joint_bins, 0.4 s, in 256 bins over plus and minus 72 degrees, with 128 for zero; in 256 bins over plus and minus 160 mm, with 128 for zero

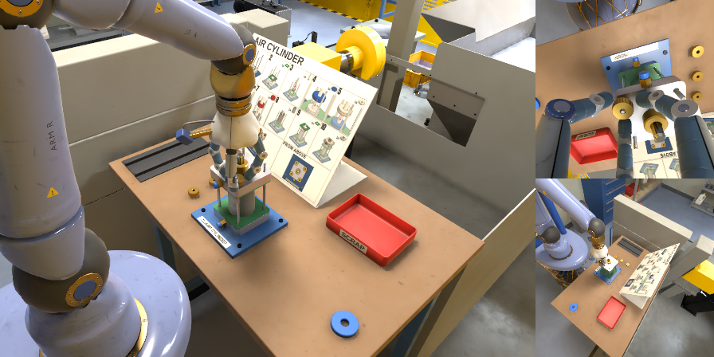R joints -3 1 3 121 0 57 -33, 394 33 164, 0 0 -100, 78 62 0, 32, tips 0 -25 146, 20 12 146, -21 12 146. Torso joints 514. Base. Camera 1 -407 646, 57 52 -64, 69 -72 3

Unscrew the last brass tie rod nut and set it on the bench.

128 128 127 128 128 128 174 65 128 127 128 129 129 128 127 129 129 128 128 128 128
